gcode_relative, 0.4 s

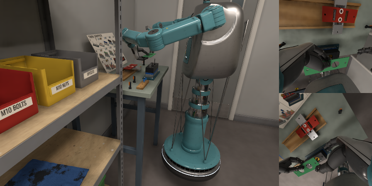R 379 -171 1019, 4 95 -32, 7 -32 -94, 69, tips 15 5 124, 24 89 125, 7 89 125. L 400 -22 997, -82 -55 -17, -15 -9 99, 0, tips 16 -41 124, 25 -52 124, 6 -51 125. Base. Camera 294 1220 1210, 11 -92 -37, -99 -13 3

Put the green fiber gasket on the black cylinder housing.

T1 G91 G1 X10.4 Y-16.9 Z4.9 A-8.3 B-5.3 C9.1 S69.8
T2 G91 G1 X-12.9 Y1.6 Z-9.0 A-0.1 B-0.3 C0.5 S0.0
